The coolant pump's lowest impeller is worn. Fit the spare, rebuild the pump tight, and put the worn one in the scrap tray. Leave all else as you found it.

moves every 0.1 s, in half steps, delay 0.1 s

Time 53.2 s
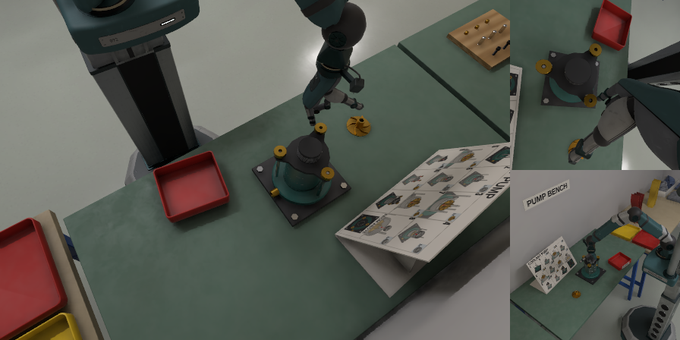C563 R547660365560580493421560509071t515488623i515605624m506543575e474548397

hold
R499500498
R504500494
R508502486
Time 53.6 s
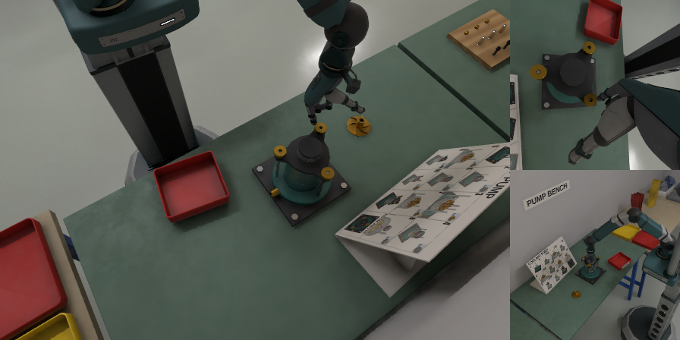C563 R548660364559580490421560514072t515488623i515605624m506543575e475548397

R508502486500476500500
R504500500500430500500
R500498511499396498500i504497502
R492500514499382498500i505495503
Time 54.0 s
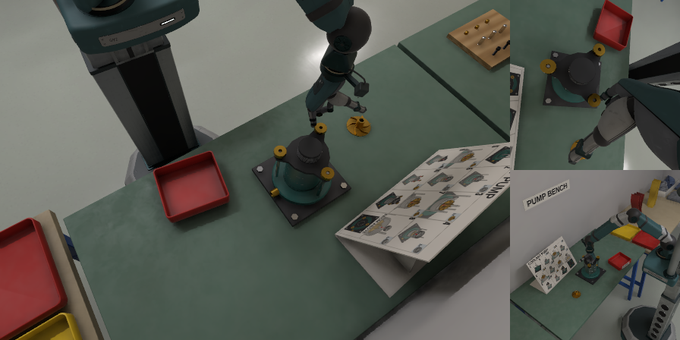C563 R549661364559580503420559496074t515488623i512609622m506543575e475549396

R489500511499378498500i506493503
R488500507499378498500i506492504
R488500507499378498500i506492504
R486500509499378498500i505492504
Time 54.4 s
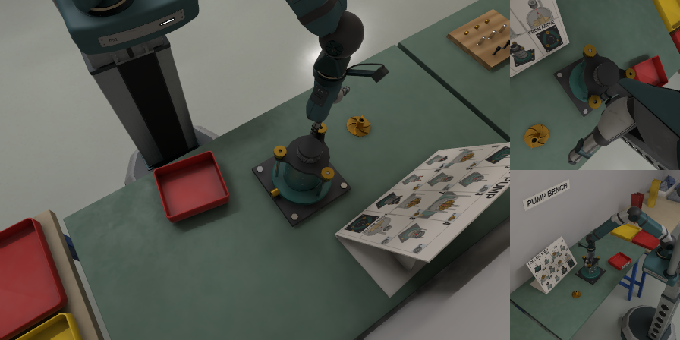C563 R544661368535580548451560437073t515488623i513609622m506543575e473548394

R486500508499378498500i505491504
R485502506499378498500i504490504
R484502504499376498500i503488504
R481502501500378500500i501488504
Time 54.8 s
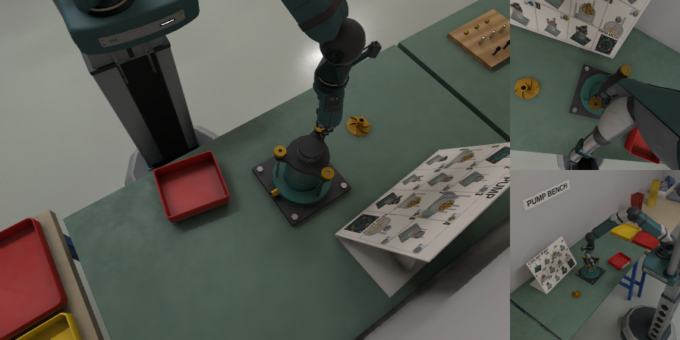C563 R539660369485580559519560423074t515488623i519609623m506543575e474549393

R476500494501380502500
R474500488501380502500i499490503
R477502483501380502500i497491503
R481502479501380502500i495491502
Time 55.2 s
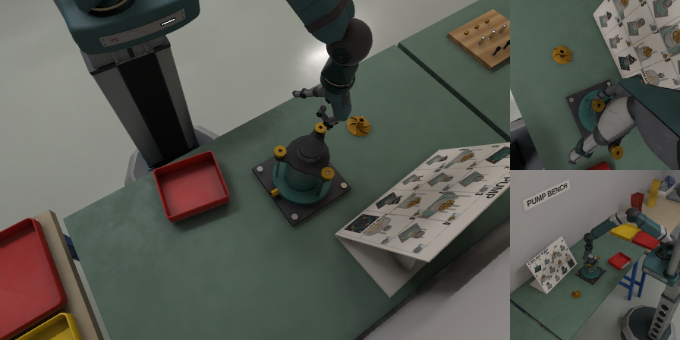C563 R534660367446580525573560467072t515488623i522605624m506543575e475550393

R486502475501380502500i494492502
R491500469501382502500i493494501
R489498483500426500500i493498500
R479494517500514500500i492500499
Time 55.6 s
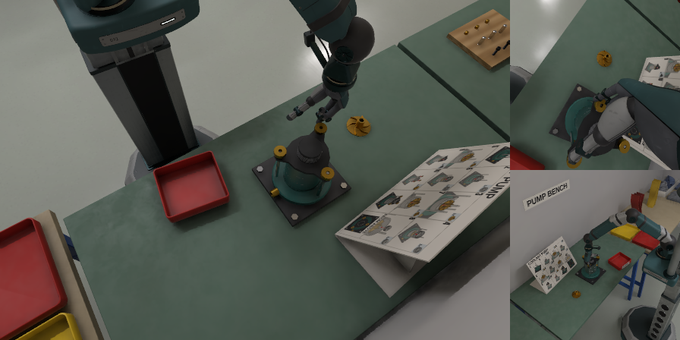C563 R532661361446580473571561536068t515488623i522599626m506543575e476551393

R484486542500584500500i493504498
R511476545500608500500i495507497
R535470530500612500500i500509497
R544470505500612500500i502509498
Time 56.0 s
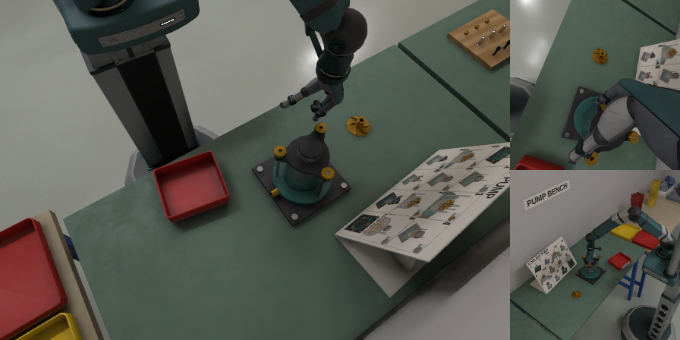C563 R530658367440580496580560505067t515488623i513597626m506543575e473547395

R545476477500612500500
R539488451500612500500
R531498430500612500500
R521502415499612498500
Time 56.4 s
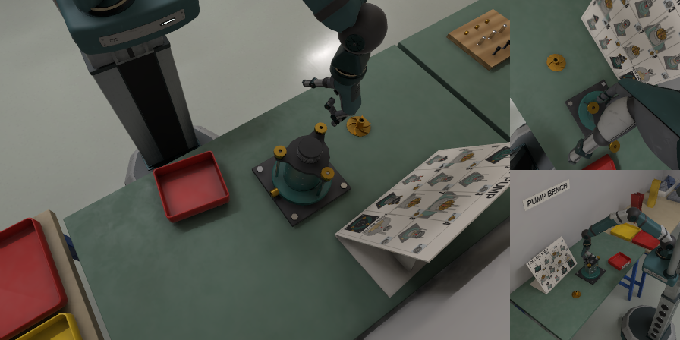C563 R540653365456579542557561444071t515488623i515605624m506543575e474550392

R510502408499612498500
R501502412500612500500
R495502420500612500500
R494502434499610498500
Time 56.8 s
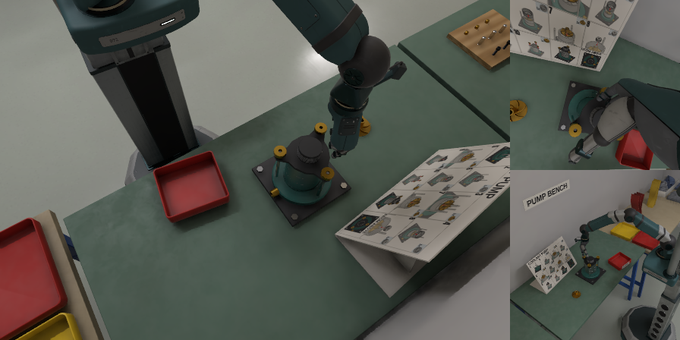C563 R544653348502580560497560420072t515488623i515606624m506543575e474556383

R493502453499610498500
R494502472500612500500
R500508489500612500500
R507520502500610500500
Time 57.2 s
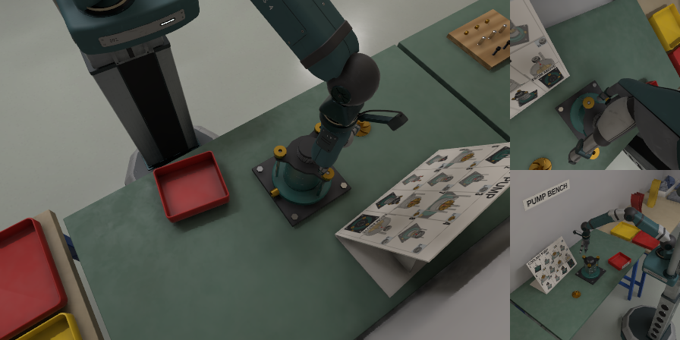C563 R545654336546580539439560449072t515488623i515606624m506543575e472556381

R515532507500610500500
R522536502500612500500
R524528491500592500500
R520516480500548500500
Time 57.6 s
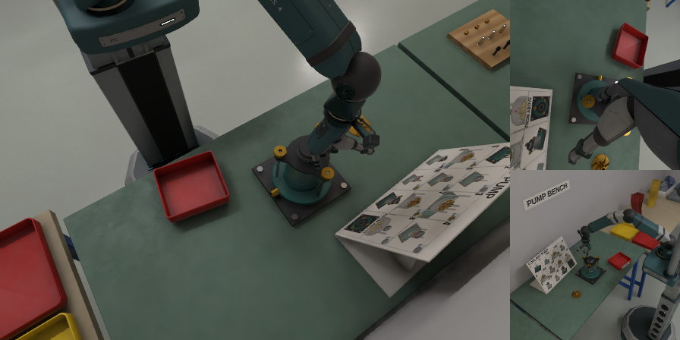C563 R548659334560580492421560510072t515488623i515606624m506543575e475559383

R513506482500490500500
R506500500500432500500
R501500513499394498500i503496502
R493500515499380498500i505495503
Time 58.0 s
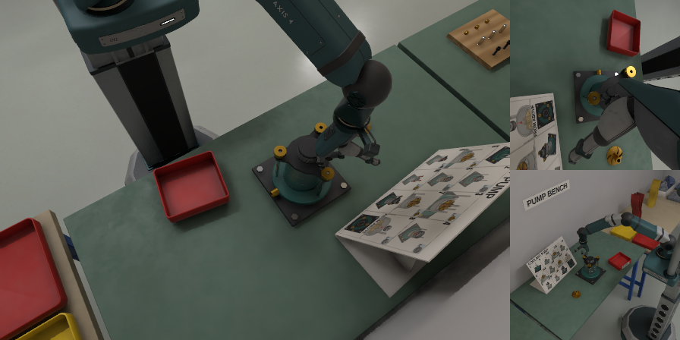C563 R551661333559581493420559510074t515488623i512610622m506543575e477564381

R493498511499400498500i506493504
R500500504499444496500i507491504
Ri508490505
Ri508489505
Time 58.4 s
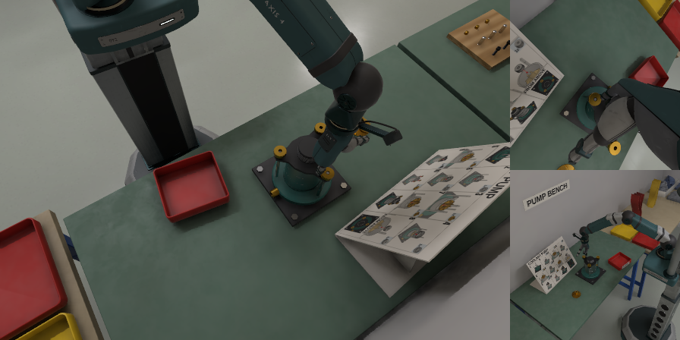C563 R549661337551580531430560461075t515488623i511611621m506543575e476562381

Ri508487505
R504500500499478498500i507486506
R498500505499432496500i507484506
R491500510499394496500i507484506
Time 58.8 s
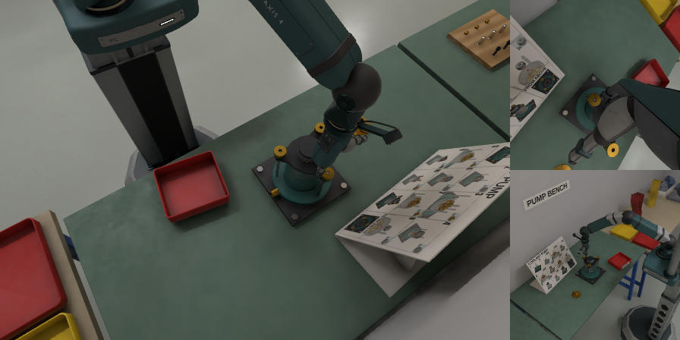C563 R548661338549580534432560457075t515488623i514611621m506543575e475562380

R487500511499380496500i506482507
R486502509499376496500i505481507
R484504508499376498500i504479507
R482506509500376500500i503479506
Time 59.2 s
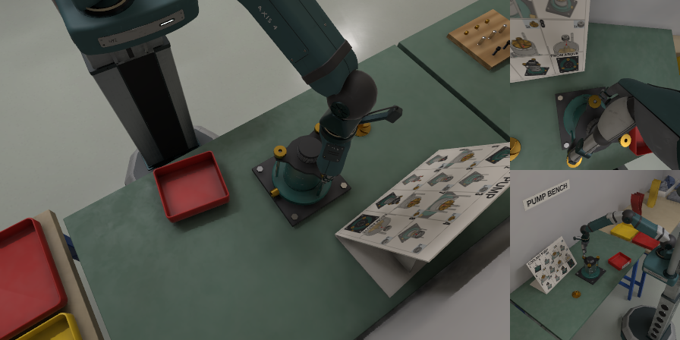C563 R543661339511580559485560422074t515488623i517611622m506543575e474562379

R479504506500376500500i502479506
R473502502501376502500i500479506
R471500492501378502500
R474500482501378504500i496482504
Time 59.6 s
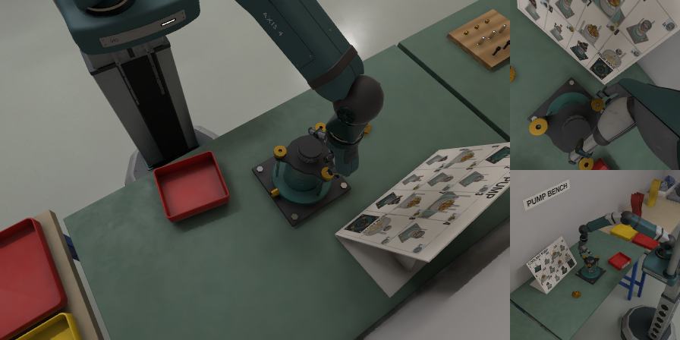C563 R538661338461581545553559440072t515488623i524605625m506543575e475564378

R476500475501380504500i493487503
R480498471501382502500i492491502
R485496467500382500500i490495501
R493496464500382500500i490497500
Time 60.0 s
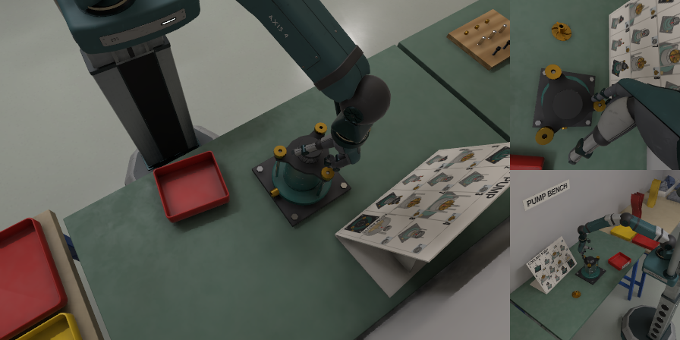C563 R534662333440580497580560504067t515488623i525596627m506543575e477567378

R504496464500382500500i489498500
R515498466499382498500i489498499
R525498471499382498500i489498499
R531498475499382496500i489500499
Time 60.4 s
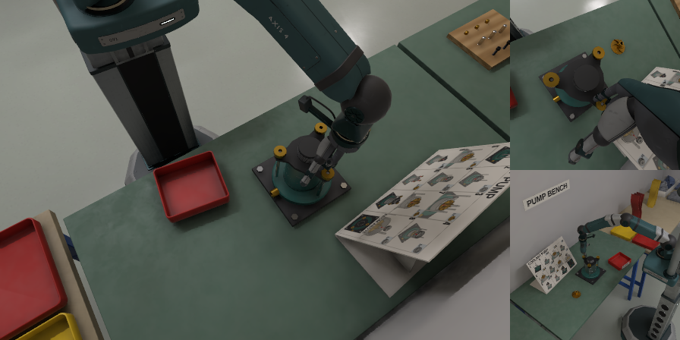C563 R534661326463580452547560565068t515488623i521598626m506543575e477568378

R537498479499382496500i489503498
R542496486499380496500i488504497
R544498496499380496500i488502497
R528498496498420494500i487499498
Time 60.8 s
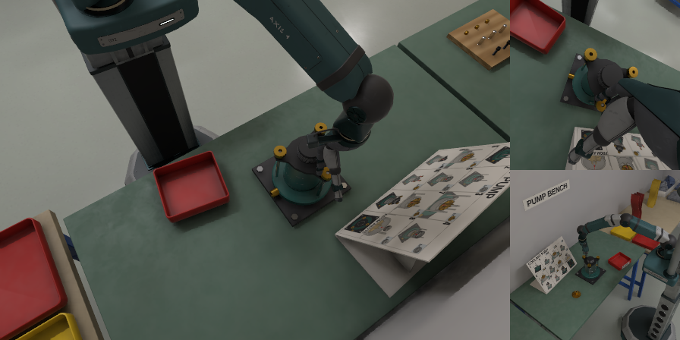C563 R541661322514581443478559578071t515488623i518604625m506543575e477568378

R490496485496510495500i487497499
R462494484497586497500
R457488506497618499500
R465482526497622499500i496496501
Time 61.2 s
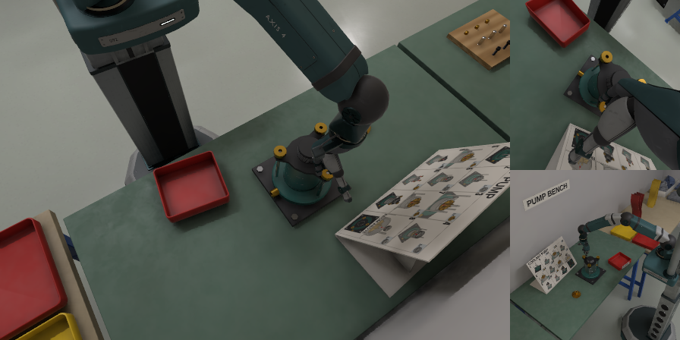C563 R540661320518581443475559576072t515488623i510607623m506543575e476566377

R479486540497622499500
R494492545500620500500i499500500
R505496541500620500500i503502500
R513498534500620500500i505502500
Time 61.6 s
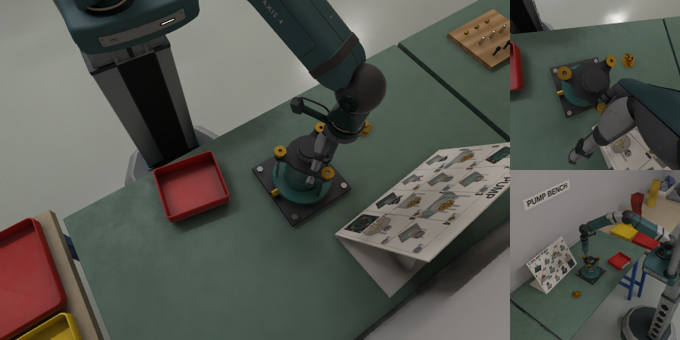C563 R533658328467580450544560567071t515488623i510603624m506543575e475562380

R519500527500620500500
R524500519500620500500
R529500508500618500500
R526502501500618500500i500503499
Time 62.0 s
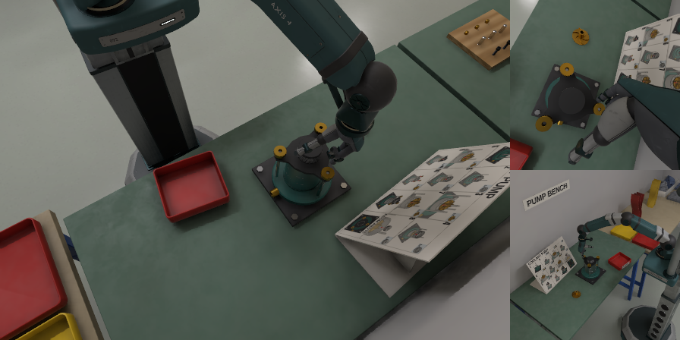C563 R536658336440580495579560507070t515488623i515603625m506543575e477565380

R521500494500620500500i500503499
R514500491500620500500
R508500488499618498500
R504500488497618499500
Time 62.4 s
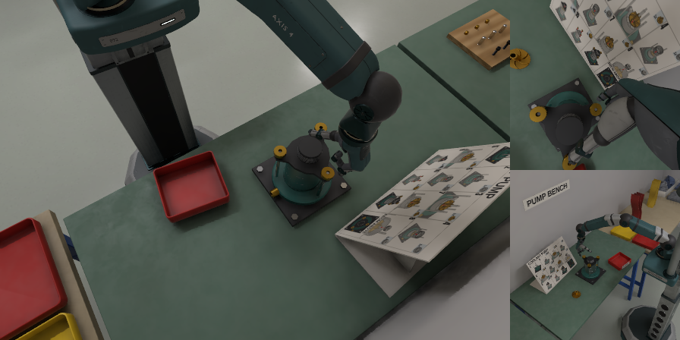C563 R541658337457579544555561443072t515488623i515605624m506543575e477568377

R499500492500618500500
R496500495500618500500
R495498498500618500500
R497498503500618500500
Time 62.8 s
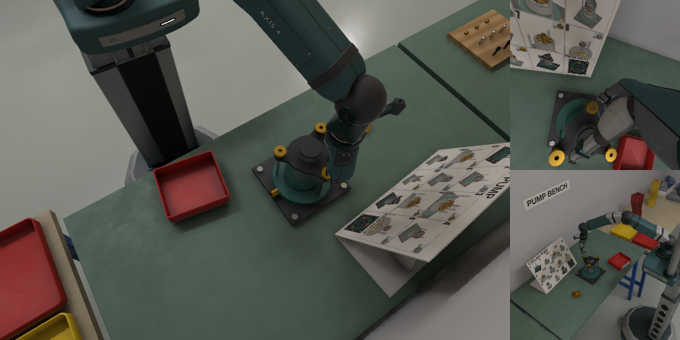C563 R543658336506580560491560421072t515488623i515606624m506543575e474563377

R499502509500620500500
R505504509500620500500
R511506507500618500500
R513508506500600500500
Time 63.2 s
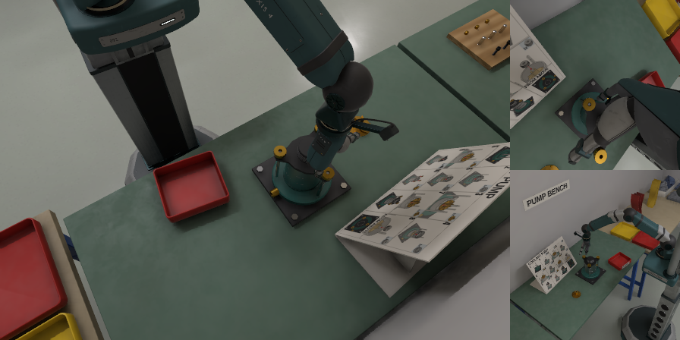C563 R545658336551580532433560457072t515488623i515606624m506543575e473557380

R508506503500554500500
R503502501500516500500
hold
hold
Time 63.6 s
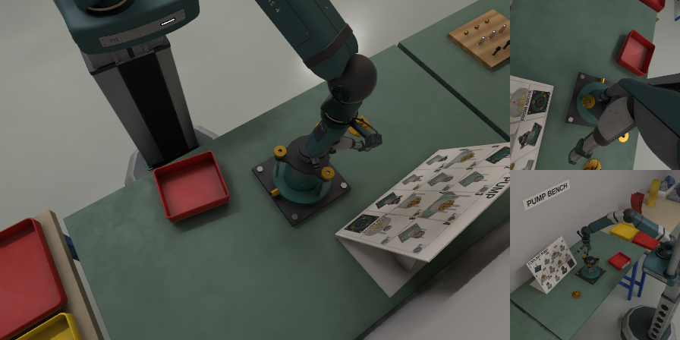C563 R547660336560580506421560492072t515488623i515606624m506543575e474557382

R511504494500548500500
R521510488500590500500
R521510481500568500500
R513506478500518500500
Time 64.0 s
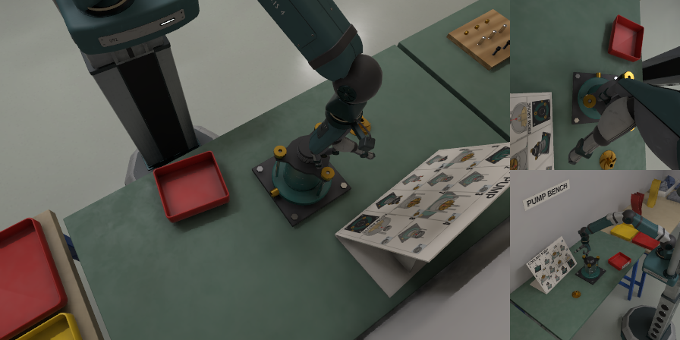C563 R549660334559580486422560518072t515488623i515606624m506543575e476560382

R503500490500456500500
R498500507500406500500
R497500514499382498500i504496502
R493500515499378498500i505495503
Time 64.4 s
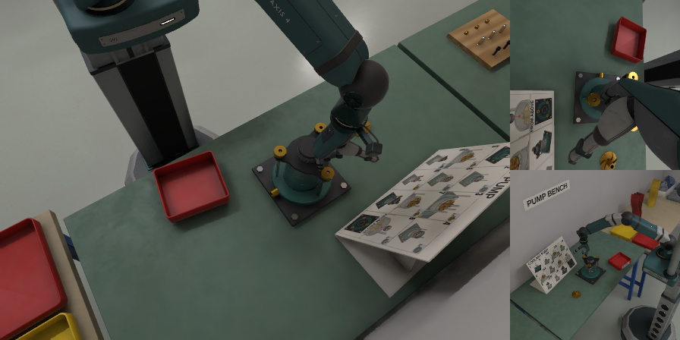C563 R550661334559581500419559501074t515488623i512609622m506543575e477563381

R488502513499376498500i506493503
R487502511499376498500i506492504
R486500509499378496500i506491504
R486502508499378496500i506492504
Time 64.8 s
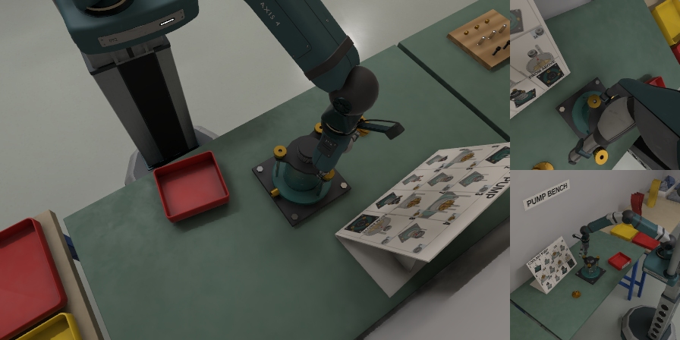C563 R546661338537580547449560439073t515488623i513609622m506543575e475561379

R485502506499376498500i506491504
R484502504500376500500i505490504
R484502502500376500500i504489504
R481502501500376500500i503488504
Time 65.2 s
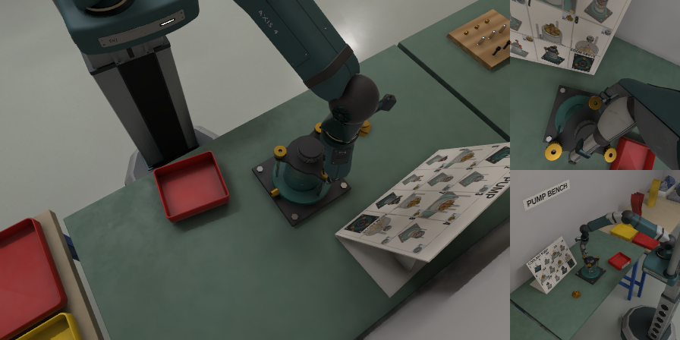C563 R540661338488580559516560422074t515488623i517609623m506543575e475563378

R481502494501378502500i501488504
R481502488501378502500i501488504
R481500484501378502500i500488504
R483500483501380502500i500488504
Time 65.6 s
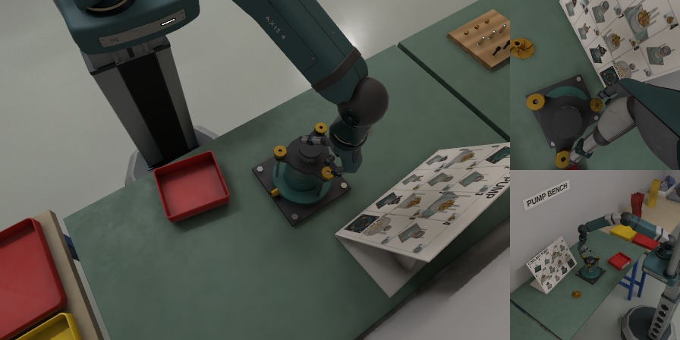C563 R536661335447580527572559463073t515488623i520607624m506543575e476566377

R488500481501378502500i499488503
R491500478501378504500i498488504
R495500474501380504500i497488503
R500500472501380502500i496489503
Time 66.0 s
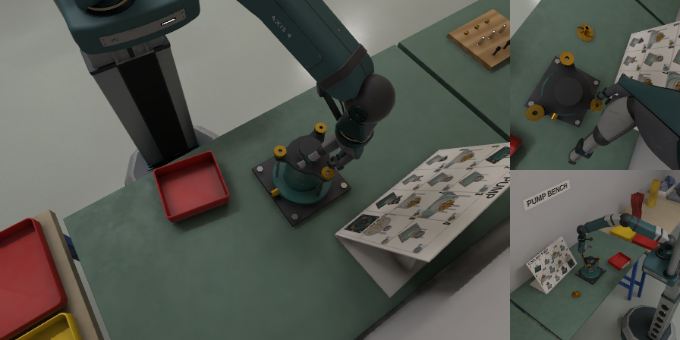C563 R535661330445580475573560532072t515488623i521605624m506543575e477568378

R507500474500380500500i495488503
R512500476500380500500
R517500478500380500500i495485504
R523500481500380500500i495485504
